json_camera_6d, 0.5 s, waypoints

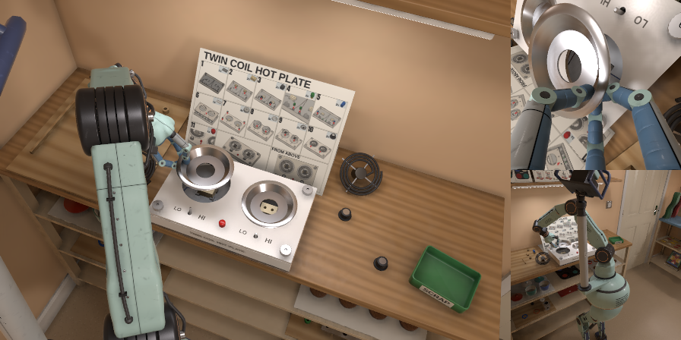R -183 -22 1136, 50 66 56, -80 9 60, 0, tips 0 -10 142, 5 2 141, -5 2 141. Base. Camera 1030, 5 -60 -80
{"arm": {"position": [-0.183, -0.022, 1.136], "rotation": [-0.348, 0.744, -0.570, -0.796, 0.087, 0.599], "gripper": 0.000, "thumb": [0.000, -0.010, 0.142], "index": [0.005, 0.002, 0.141], "middle": [-0.005, 0.002, 0.141]}, "base": [0.000, 0.000, 0.000]}

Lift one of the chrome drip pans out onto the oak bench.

{"arm": {"position": [-0.014, 0.044, 1.106], "rotation": [-0.349, 0.747, -0.566, -0.791, 0.089, 0.605], "gripper": 0.021, "thumb": [0.000, 0.009, 0.129], "index": [-0.020, -0.012, 0.119], "middle": [0.019, -0.011, 0.119]}, "base": [0.000, 0.000, 0.000]}
